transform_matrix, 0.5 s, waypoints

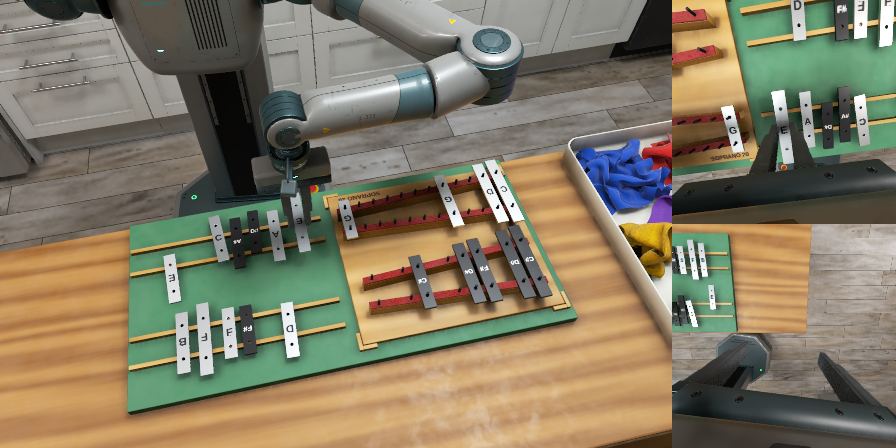R 480 -365 1140, 0 0 -100, 0 -100 0, 128. L 478 198 872, 1 0 -100, 14 -99 0, 21. Base. Camera 1095 259 1727, -57 1 -82, 6 100 -3
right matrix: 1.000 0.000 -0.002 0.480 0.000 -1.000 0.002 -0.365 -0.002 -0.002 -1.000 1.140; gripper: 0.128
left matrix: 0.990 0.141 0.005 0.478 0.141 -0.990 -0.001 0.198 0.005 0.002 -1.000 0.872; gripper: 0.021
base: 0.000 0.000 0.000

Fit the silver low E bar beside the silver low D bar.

right matrix: 1.000 0.000 -0.002 0.480 0.000 -1.000 0.001 -0.363 -0.002 -0.001 -1.000 1.141
left matrix: 0.990 0.142 0.004 0.457 0.142 -0.990 -0.002 0.392 0.003 0.003 -1.000 0.902; gripper: 0.000
